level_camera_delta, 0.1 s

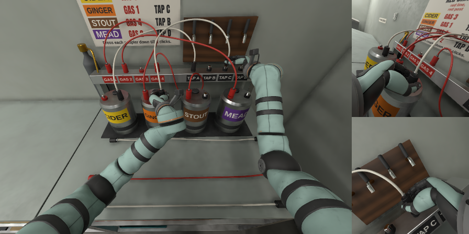R 231 238 591, -75 20 63, 64 -2 77, 17, tips 13 25 105, 18 54 105, 3 55 105. L -57 319 453, 28 30 91, 95 3 -31, 16, tips 21 -29 103, 18 -57 106, 4 -58 106. Base. Head 0 32. Camera 535, -1 71 70, 100 2 0

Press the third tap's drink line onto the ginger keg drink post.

R500500500500500500485t502514496i499490497m500496499 L499502499499500500513t495511500i500494499m500493499 B500500500 E500500
